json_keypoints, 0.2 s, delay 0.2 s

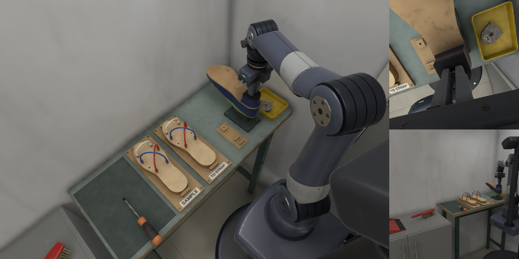R 388 -179 187, 1 0 -100, -10 -99 0, 8. Base. Camera 56 363 884, 43 -35 -83, -70 -71 -7
{"arm": {"points": [387.1, -179.4, 307.3, 389.5, -165.0, 187.3, 386.5, -192.8, 187.2]}, "base": [0.0, 0.0, 0.000]}

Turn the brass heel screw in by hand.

{"arm": {"points": [387.6, -178.6, 307.0, 395.4, -168.3, 187.1, 381.2, -189.3, 187.0]}}
